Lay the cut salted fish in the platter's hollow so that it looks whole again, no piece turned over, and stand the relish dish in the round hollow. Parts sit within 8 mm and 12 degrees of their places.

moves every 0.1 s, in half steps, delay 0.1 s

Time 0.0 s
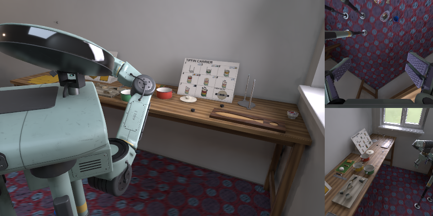C524 R402592467500600500462500593120e481574452

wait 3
R500502500e504494502
Re508490504
Re508488506
Re508486506
Re510484507
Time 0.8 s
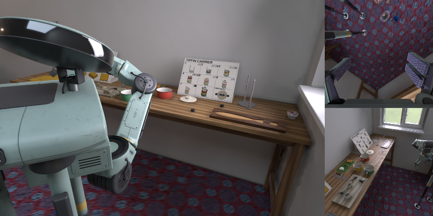C524 R402592467500600500462500593120e482572453

Re512482507
Re512480507
Re512480507
Re512478507
Re512476507
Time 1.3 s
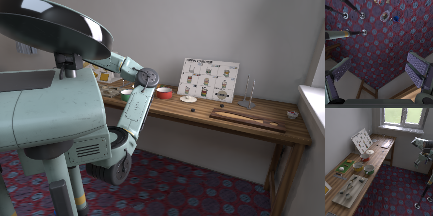C524 R402593467500600500462500593120e485566455

Re512476507
Re510478507
Re510478507
Re510476507
Re510474505
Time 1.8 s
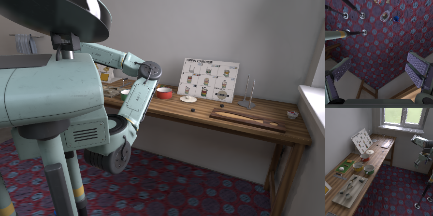C524 R402593467500600500462500593120e488559457

Re508478506
Re506480506
Re506482506
R500498500e506484504
Re504486504
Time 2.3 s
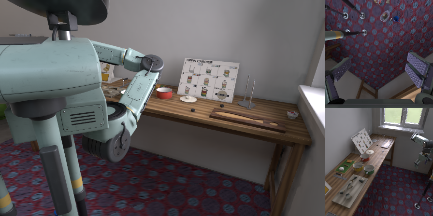C524 R402593467500600500462500593120e490554459

hold
Re502492502
R500498500
hold
hold
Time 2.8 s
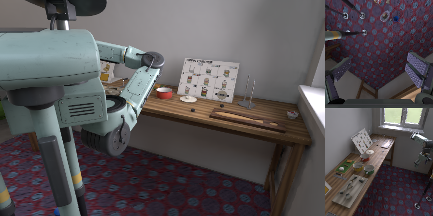C524 R402592467500600500462500593120e490552459

hold
hold
B502501502
B508504508
B515509515
B523514522
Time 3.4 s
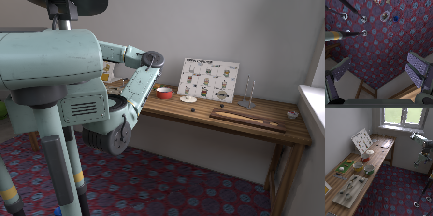C524 R402592469500600500460500592120e490552464

B529518529
B535521536
B541524541
B545527544
B549530549
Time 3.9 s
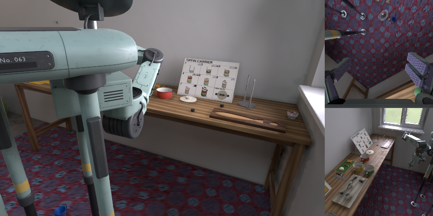C524 R401592487500600500448500585120e488552494

B552533554
B555535556
B558536559
B558537559
B559538560
